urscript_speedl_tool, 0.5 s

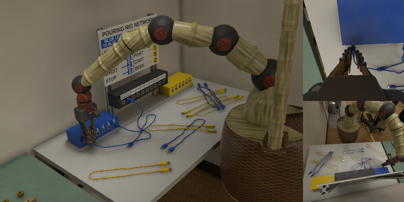R -322 802 1243, 0 100 0, 66 0 76, 14. Base. Camera 864, -2 44 90, 100 6 0

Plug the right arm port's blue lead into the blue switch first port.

speedl(in_tool([0.010, 0.001, 0.001, 0.00, 0.00, 0.00]), a=5)
rq_move(240)
set_base([0.000, 0.000, 0.000])
